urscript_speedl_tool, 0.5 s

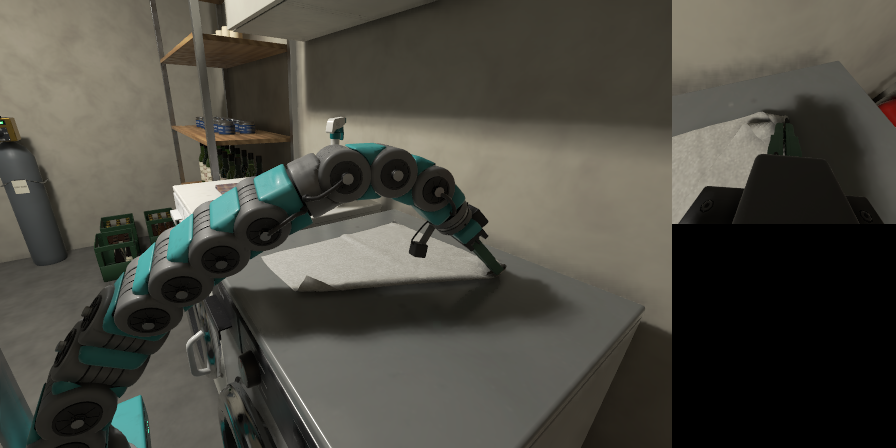R 307 282 514, 70 70 12, 17 0 -98, 2. Camera 1155, 1 37 93, 100 -2 0

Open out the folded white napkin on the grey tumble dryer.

speedl(in_tool([-0.002, 0.004, 0.006, 0.00, 0.00, 0.00]), a=5)
rq_move(254)
